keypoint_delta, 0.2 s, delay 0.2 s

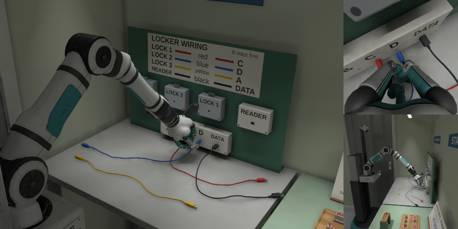R 100 724 1346, 57 74 35, -28 58 -77, 24, tips 0 20 122, -21 6 82, 12 16 147, -12 16 147, 11 13 101. Base. Camera 788, 1 41 91, 100 -1 0

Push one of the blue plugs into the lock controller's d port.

R500500500498504494502496506t500508487i501500510m495492499r506492499l506496493 B500500500
